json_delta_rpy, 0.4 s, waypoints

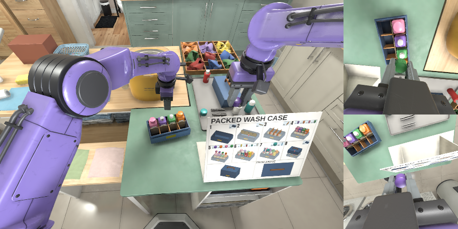R 452 -200 352, 0 0 -100, 0 -100 0, 27. L 589 18 181, 0 0 -100, 100 -3 0, 27. Base. Head 0 52. Camera 125 0 701, 62 0 -79, 0 -100 0

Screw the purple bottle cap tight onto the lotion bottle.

{"right": {"position": {"x": -0.5, "y": -0.7, "z": -0.2}, "grip": 0.00}, "left": {"position": {"x": 6.0, "y": -16.0, "z": -48.0}, "rotation": {"roll": 0.0, "pitch": -0.2, "yaw": 14.3}, "grip": 0.00}, "base": {"forward": 0.2, "left": 0.0, "turn_left": 0.1}, "head": {"pan": 0.1, "tilt": 0.0}}
